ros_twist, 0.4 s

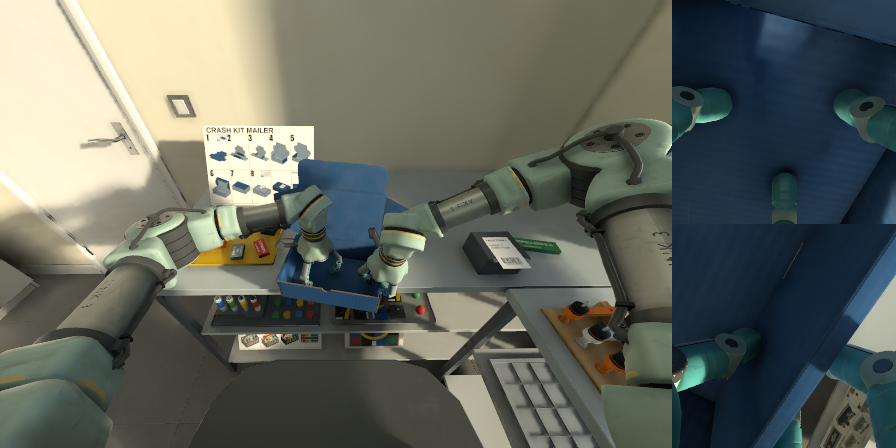R 455 -117 883, 18 4 -98, -18 -98 -8, 16, tips 0 -24 146, 8 8 142, -9 8 143. L 505 53 867, 0 0 -100, 84 55 0, 70, tips 0 42 147, 38 -22 146, -37 -21 146. Base. Head 0 42. Camera 107 0 1412, 74 0 -67, 0 -100 0

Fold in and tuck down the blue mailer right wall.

right_twist: {linear: {x: 0.000, y: -0.002, z: 0.001}, angular: {x: 0.01, y: -0.01, z: -0.01}}
right_gripper: {position: 0.001}
right_thumb: {thumb_x: 0.000, thumb_y: 0.020, thumb_z: -0.008}
right_index: {index_x: -0.022, index_y: -0.013, index_z: -0.015}
right_middle: {middle_x: 0.022, middle_y: -0.012, middle_z: -0.014}
left_twist: {linear: {x: 0.000, y: 0.000, z: 0.000}, angular: {x: 0.00, y: 0.00, z: 0.00}}
left_gripper: {position: 0.079}
left_thumb: {thumb_x: 0.000, thumb_y: 0.000, thumb_z: 0.000}
left_index: {index_x: -0.001, index_y: 0.003, index_z: 0.000}
left_middle: {middle_x: 0.003, middle_y: -0.001, middle_z: 0.002}
cmd_vel: {linear: {x: 0.000, y: 0.000}, angular: {z: 0.000}}
head: {pan: 0.00, tilt: 0.00}
